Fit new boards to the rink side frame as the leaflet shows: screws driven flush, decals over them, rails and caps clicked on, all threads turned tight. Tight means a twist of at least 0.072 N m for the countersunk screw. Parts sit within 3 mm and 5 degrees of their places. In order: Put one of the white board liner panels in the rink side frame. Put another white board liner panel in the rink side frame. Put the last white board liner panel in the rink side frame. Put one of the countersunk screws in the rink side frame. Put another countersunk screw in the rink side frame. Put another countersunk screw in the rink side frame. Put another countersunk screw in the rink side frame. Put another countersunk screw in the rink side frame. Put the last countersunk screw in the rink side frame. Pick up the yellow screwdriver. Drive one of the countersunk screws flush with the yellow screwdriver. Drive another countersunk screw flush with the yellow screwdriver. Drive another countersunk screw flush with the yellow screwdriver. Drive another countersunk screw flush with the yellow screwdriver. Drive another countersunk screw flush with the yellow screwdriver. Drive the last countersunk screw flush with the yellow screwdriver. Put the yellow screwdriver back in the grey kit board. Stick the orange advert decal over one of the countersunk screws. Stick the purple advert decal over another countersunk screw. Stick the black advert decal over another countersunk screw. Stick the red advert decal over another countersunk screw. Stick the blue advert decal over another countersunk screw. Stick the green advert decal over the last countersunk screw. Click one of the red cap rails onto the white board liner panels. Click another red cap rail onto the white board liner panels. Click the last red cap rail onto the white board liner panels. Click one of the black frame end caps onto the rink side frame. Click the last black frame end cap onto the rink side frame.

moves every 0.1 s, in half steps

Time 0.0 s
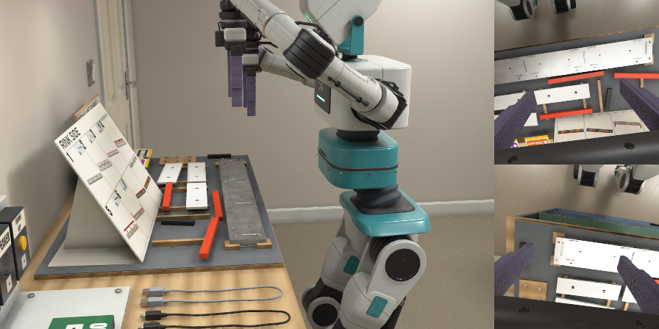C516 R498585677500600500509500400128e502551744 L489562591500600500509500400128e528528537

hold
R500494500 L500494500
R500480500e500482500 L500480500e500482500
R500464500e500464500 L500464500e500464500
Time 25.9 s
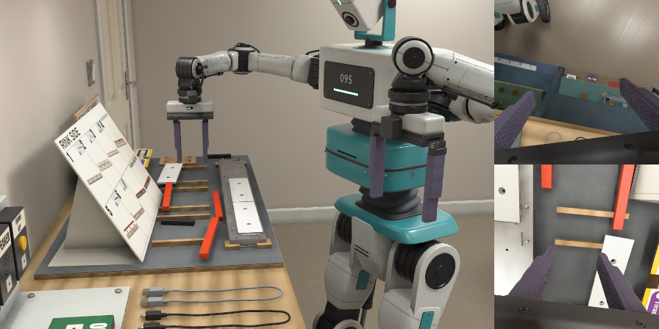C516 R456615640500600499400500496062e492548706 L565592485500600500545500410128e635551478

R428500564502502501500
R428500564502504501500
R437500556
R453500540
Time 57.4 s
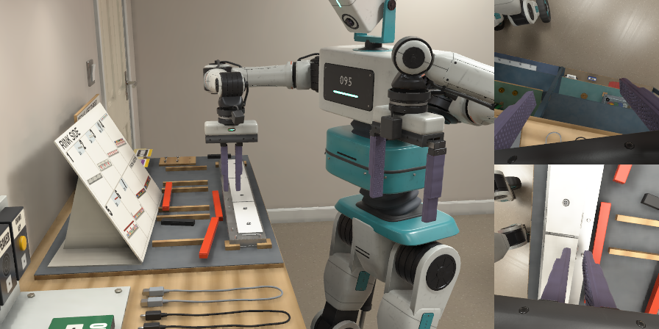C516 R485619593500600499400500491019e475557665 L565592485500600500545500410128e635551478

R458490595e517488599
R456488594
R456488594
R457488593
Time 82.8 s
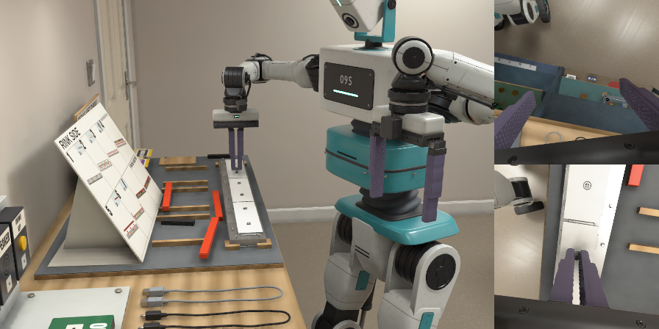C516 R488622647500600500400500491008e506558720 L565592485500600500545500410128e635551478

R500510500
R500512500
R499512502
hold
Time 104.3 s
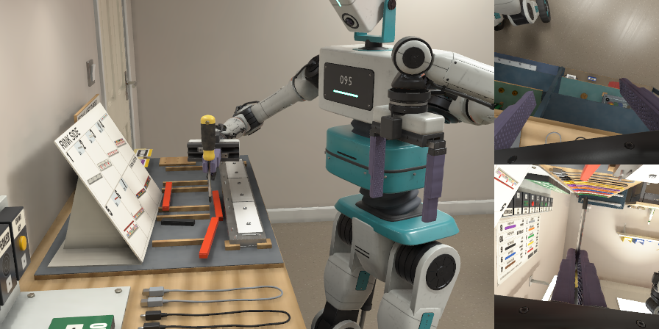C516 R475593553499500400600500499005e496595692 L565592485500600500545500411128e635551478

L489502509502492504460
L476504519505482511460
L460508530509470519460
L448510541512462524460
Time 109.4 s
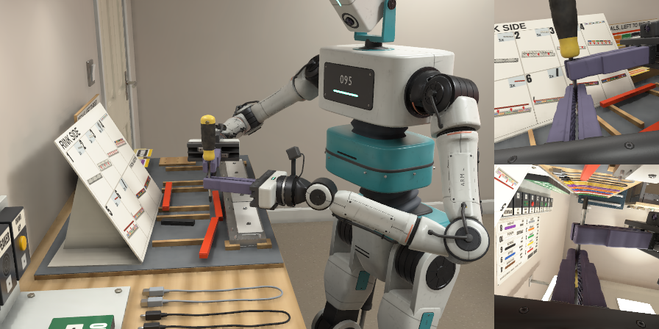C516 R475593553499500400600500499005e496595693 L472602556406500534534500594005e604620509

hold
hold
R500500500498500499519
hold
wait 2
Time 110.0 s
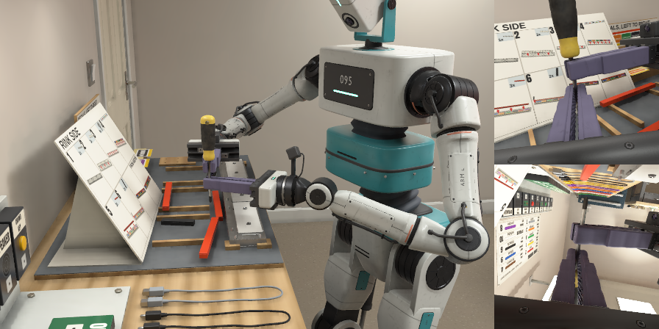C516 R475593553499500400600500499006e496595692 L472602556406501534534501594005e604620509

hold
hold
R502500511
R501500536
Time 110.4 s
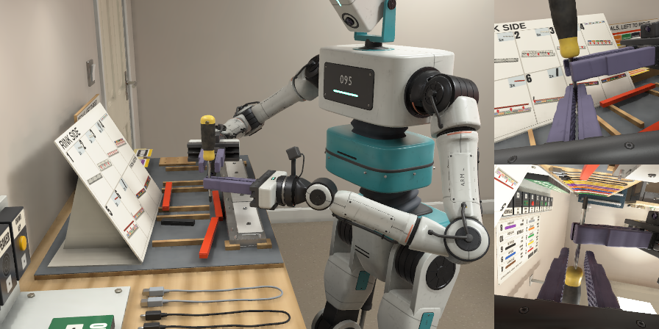C516 R475593554499500400600499499024e497595693 L472602556406500534534500594005e604620509

R499500552504500505530
R494500545512498511500
R490498527520498517500e481442526
R483500510527496524500e462422512
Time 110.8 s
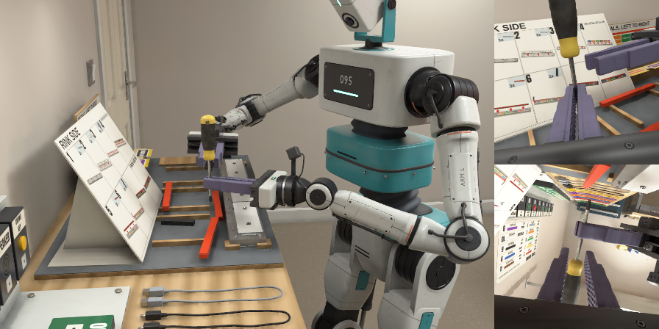C516 R473593563499508400600507500025e498588701 L472602556406500534534500594005e604620509

R479500502533494529500e452408497
R472500502541490535500e453410486
R469500502547488541500
R466500502551484542500
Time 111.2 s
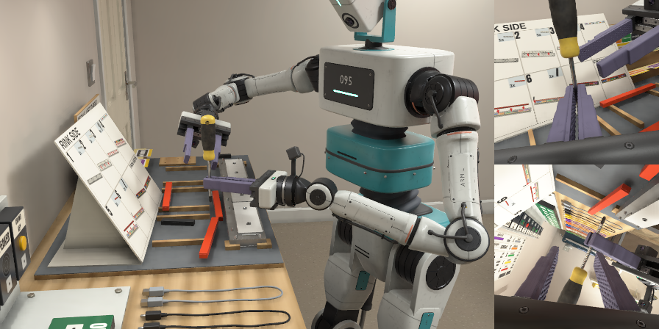C516 R468593563500536407594532512054e488570698 L472602556406500534534500594005e604620509

R465500504554478542500
R469498502555472540500
R476496499556470539500
R489496495556466536500
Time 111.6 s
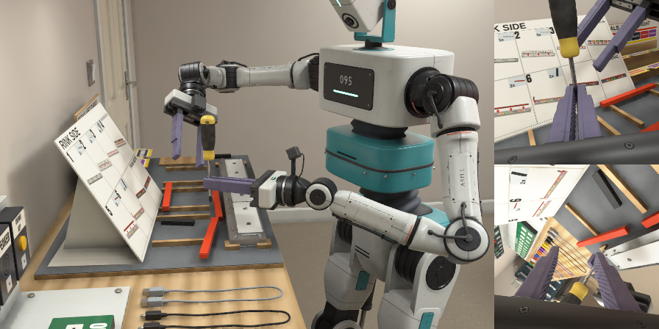C516 R461592563500570428576547546054e479559683 L472602556406500534534500594005e604620509

R502494487554462532500
R509494481554458527500
R510492480555456523500
R510492483553456516500
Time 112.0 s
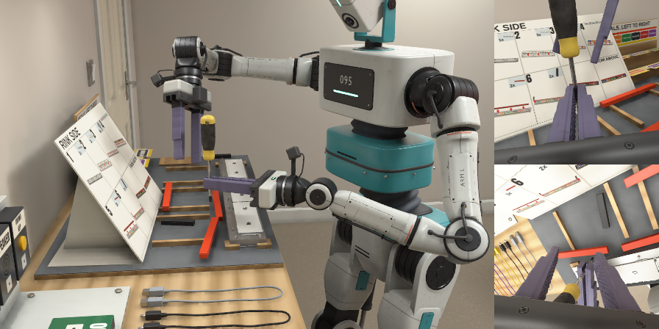C516 R462591560500592462546534582054e475545657 L472602556406500534534500594005e604620509

R511492485548458513500
R509492487541464508500
R505492489534470505500
R503494492523480502500
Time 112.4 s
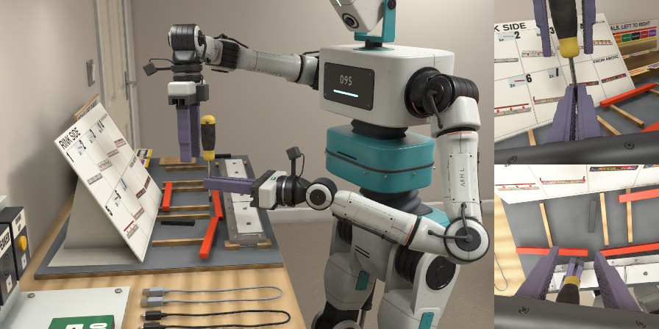C516 R464589557501600493519507598054e480537633 L472602556406500534534500594005e604620509

R502496494515486503500
hold
R500500500502498501500
hold
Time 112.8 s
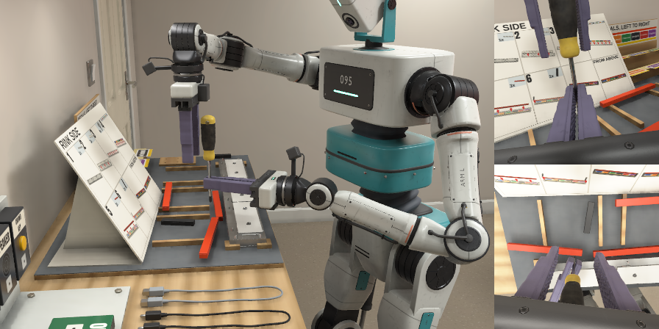C516 R464588556500600500512500599054e483536627 L472602556406500534534500594005e604620509

R500500500
hold
R511500498
R525500496
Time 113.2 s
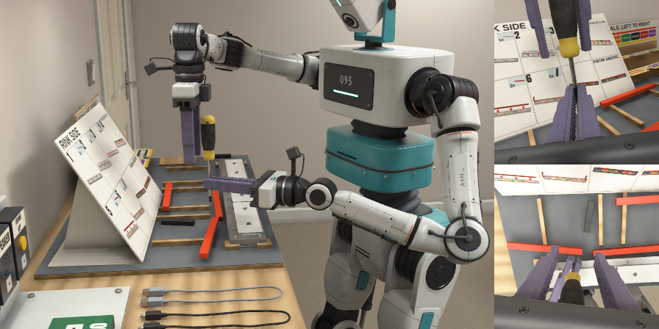C516 R466589556500600500512500599054e483536627 L472602556406500534534500594005e604620509

R534500495
R534500495
R531500495
R527500497
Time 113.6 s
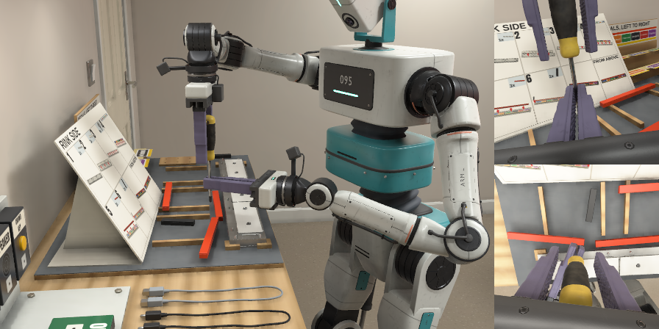C516 R472589555500600500512500599054e483536628 L472602556406500534534500594005e604620509

R517500497
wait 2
R500500500500500500460
R500500500500500500460
R500500500500500500460
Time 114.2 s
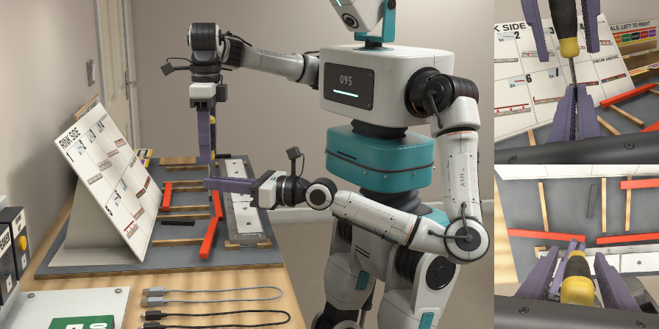C516 R474589555500600500512500599054e483536628 L472602556406500534534500594005e604620509

hold
R500500500500500500460
R500500500500500500490
R500500500500500500490
R500500500500500500490
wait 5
L500500500500500500519
hold
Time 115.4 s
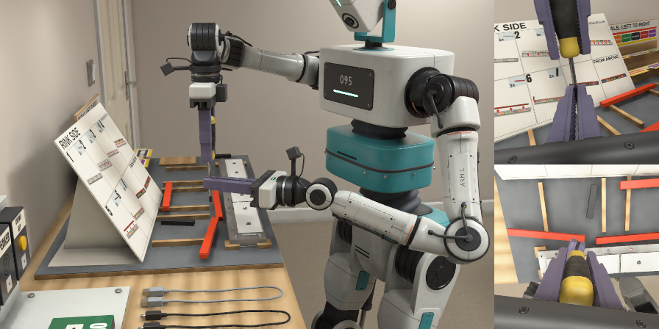C516 R474589555500600500512500599029e483536628 L472602556406500534534500594005e604620509

hold
hold
hold
L500500500
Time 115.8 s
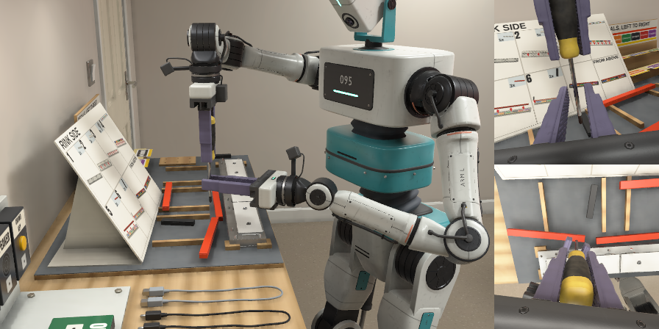C516 R474589555500600500512500599029e483536628 L472602556406500534534500594024e604620509

L510500497
L535500489e540502502
L557500473e567494497
L563500454e574472470
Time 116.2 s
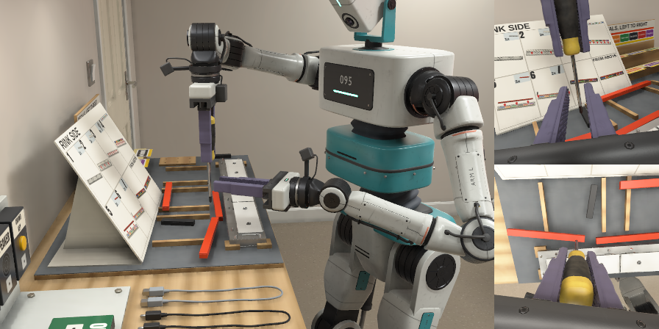C516 R474589555500600500512500599029e483536628 L481602552406500534534500594024e612619509

L560500438e572442439
L558500421e569412416
R500500507500498500500 L556498410
R504500525500490500500 L554500406e552366412
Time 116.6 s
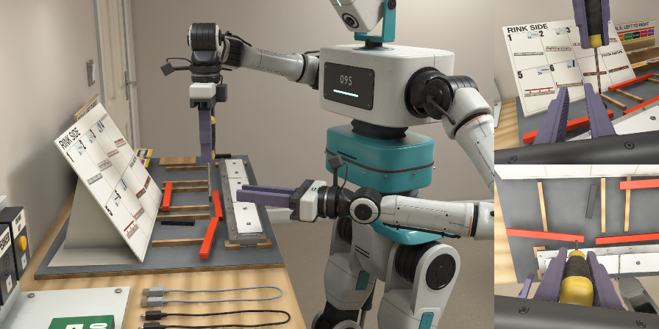C516 R474589556500600500511500599029e482536629 L493602534406500533533500594024e627601492

R506500546500480500500 L552500405e542362429
R505502571501470498500 L553500407e533366448
R508504588501462498500 L549500412e524388468
R510504599501456498500 L538500431e515420483
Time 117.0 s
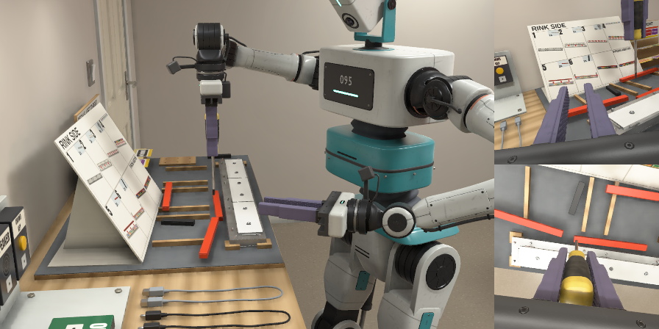C516 R475589569500600500491500600029e478537643 L503602517406501534534500594024e635573480

R510502604501454498500 L525500456e506452492
R512502605501454498500 L510500480
R512504605501454498500 L502502494
R510504604503454500500
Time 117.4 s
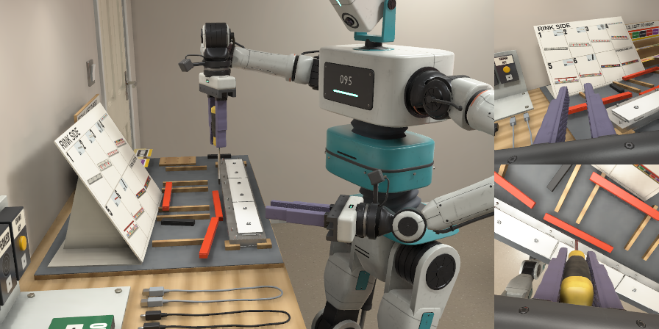C516 R478590595499600499454501589029e476540665 L507602511406500534534500594024e636566479

R510504604503454500500
R512504605501454498500e525510598 L500500500
R512504605502454497500
R510502604501454498500
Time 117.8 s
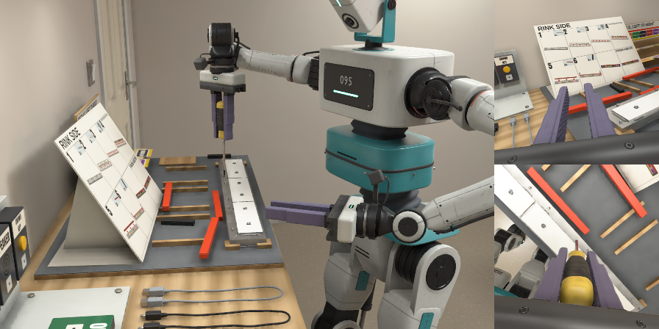C516 R480591614500600499429500571029e481543687 L507602511406500534534500594024e636567479

R510502604501454498500
R509502606503454500500
R510504604503454500500
R510504604501454498500
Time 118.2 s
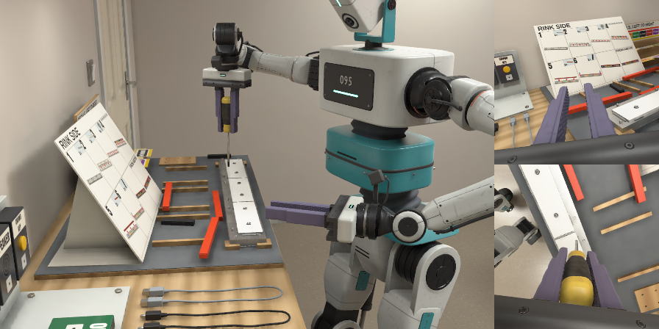C516 R483592640500600500408500538029e493548708 L507602511406500534534500594024e636566479

R510504604501454498500
R510504604503454500500
R511504600503456500500
R509502589500462500500
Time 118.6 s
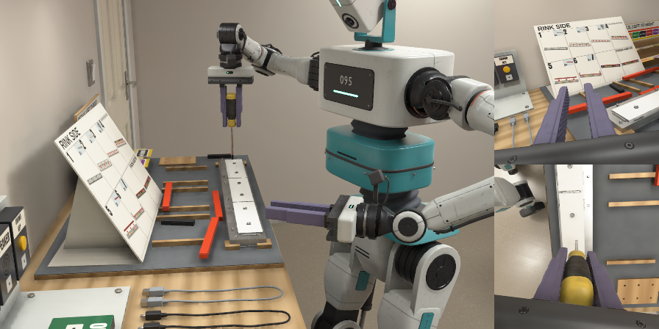C516 R485593662500600500400500506029e512551724 L507602511406500534534500594024e636566479

R508502570500468500500
R505500548503478500500
R502500528503486500500
R501500513
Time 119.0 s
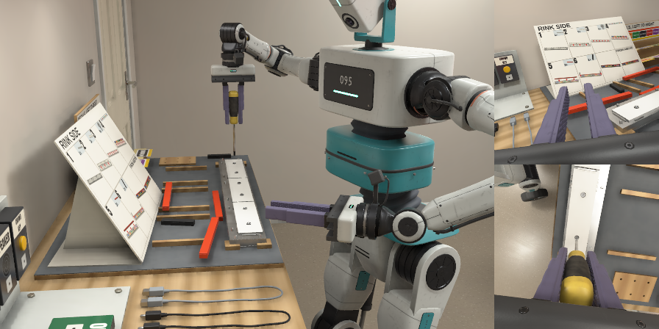C516 R486593671500600500400500491029e524553730 L507602511406500534534500594024e636567479

hold
hold
hold
R498516499500498500500
R498532499500496500500
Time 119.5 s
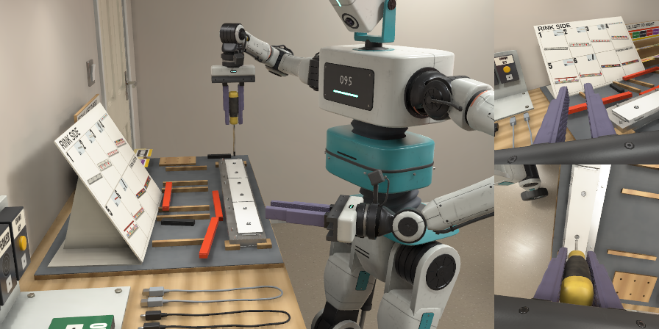C516 R486594671500600500400500490029e524553730 L507602511406500534534500594024e636567479

R500532500500496500500
R498522499
R501516498
R500514500500506500500
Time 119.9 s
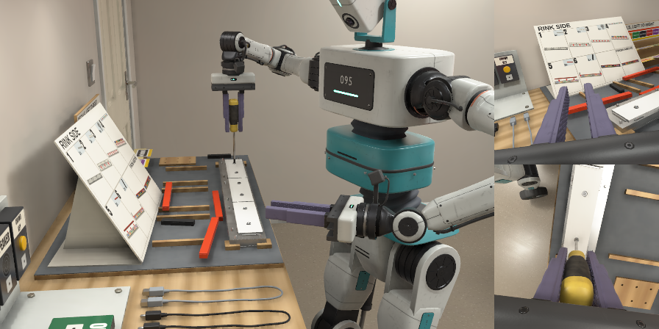C516 R486599671500600500401500489029e526553731 L507602511406500534534500594024e636566479

R499512502500540500500
R499514502500576500500e499504502
R499514502500594500500e502504501
R499514502500598500500e500502503
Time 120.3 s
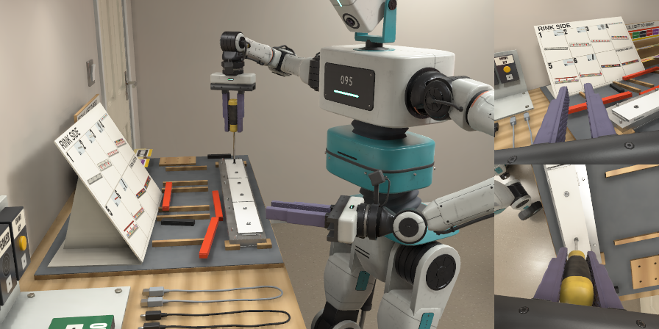C516 R485599671499600500406499535029e526553731 L507602511406500534534500594024e636567479

R499514502498598499500e504502501
R499514502498596499500
R499514502500596500500
R499514502500598500500
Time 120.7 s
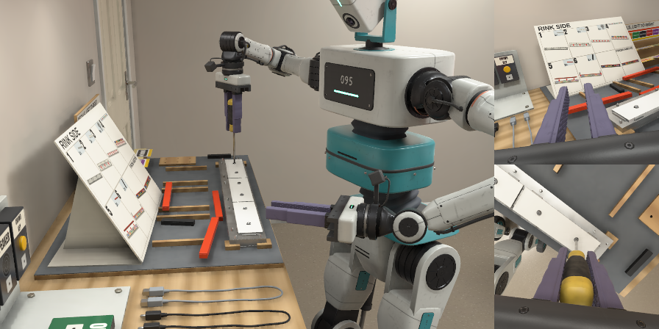C516 R485599671500600500453500588029e526553731 L507602511406500534534500594024e636567479

R500514503500598500500
R500514503500598500500
R500514500500598500500
R500514500500598500500e500502503
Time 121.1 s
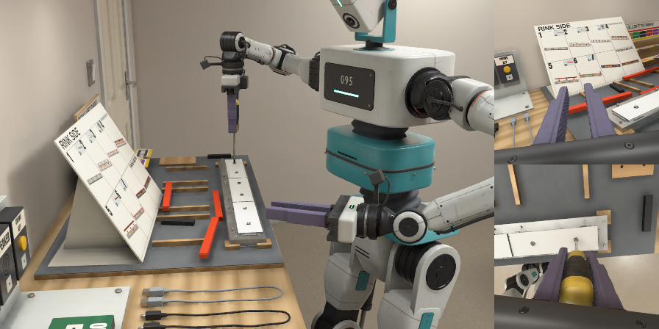C516 R485599672500600500523500597029e527552731 L507602511406500534534500594024e636567479

R500514500498598499500e503506502
R500514500498590499500
R500514500498556499500
R500514500500520500500
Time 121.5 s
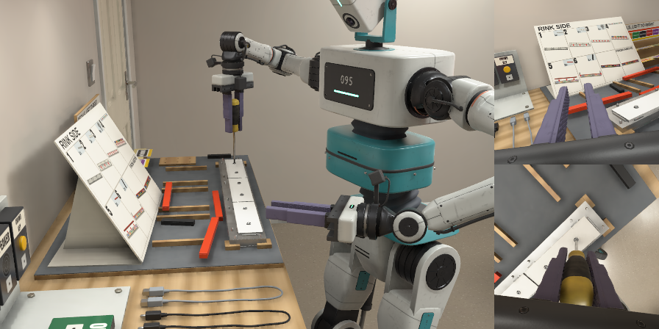C516 R485599672500600500574500567029e527553731 L507602511406500534534500594024e636567479

hold
hold
R500506500498490499500
R500500500498474499500
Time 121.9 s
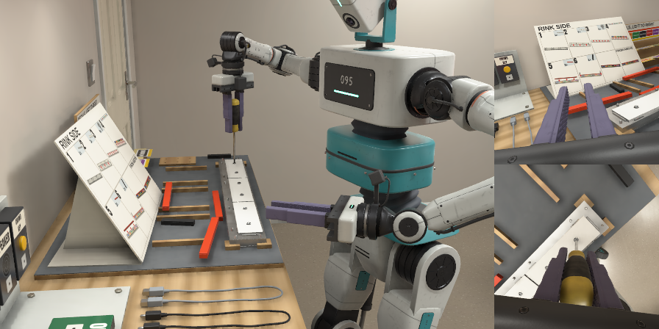C516 R485599672500600500573500568029e527553731 L507602511406500534534500594024e636567479

R500500500500442500500
R500500500500412500500
R498500499500398500500
R498500499500396500500
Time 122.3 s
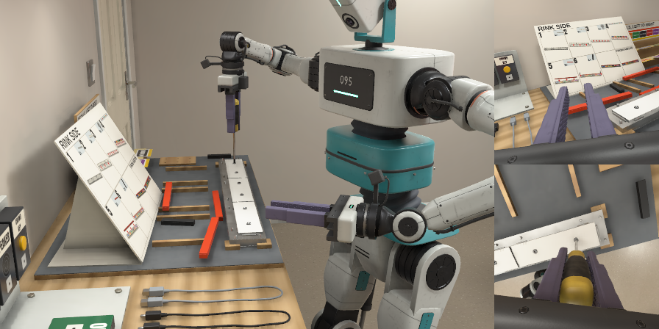C516 R485599672500600500533500594029e527553731 L507602511406500534534500594024e636566479

R500500500500396500500
R501500498500396500500e494504501
R501500498500396500500
R500500500500394500500
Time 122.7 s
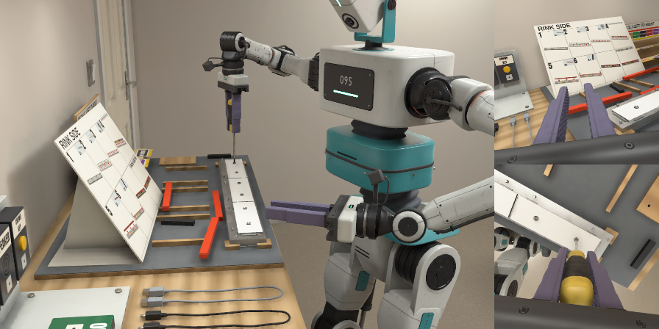C516 R485599671500600500448500586029e526553731 L507602511406500534534500594024e636566479

R500500500500396500500
R500500500500396500500
R500500500500396500500
R500500500500396500500e494504501
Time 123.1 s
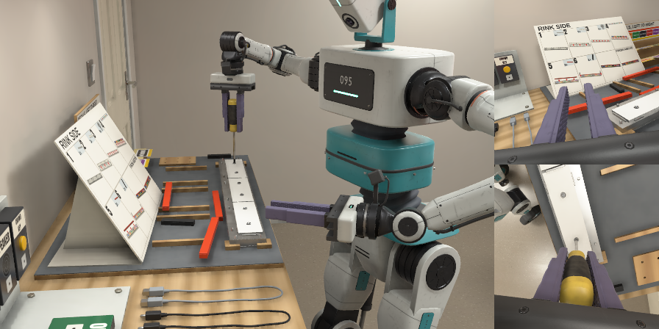C516 R485599671500600500403500524029e527553731 L507602511406500534534500594024e636566479

R501500498502396501500
R501500498502396501500
R502500501500396500500
R502500501500396500500
